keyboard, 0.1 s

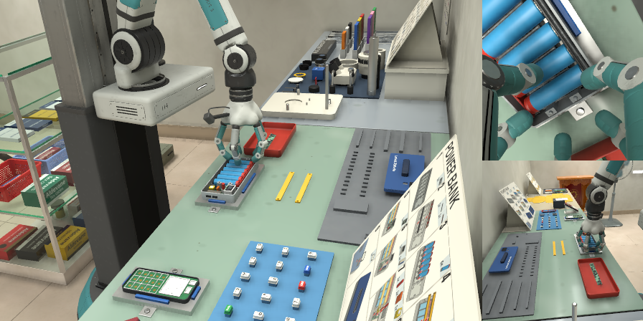R -32 541 1146, -3 99 -10, 32 10 94, 64, tips 0 -40 147, 36 -11 145, 24 32 147, -23 33 147, -35 -12 145. Base. Camera 1343, -3 44 90, 100 7 0

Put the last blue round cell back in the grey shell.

> z2 index 2 0 0 little -4 -1 1
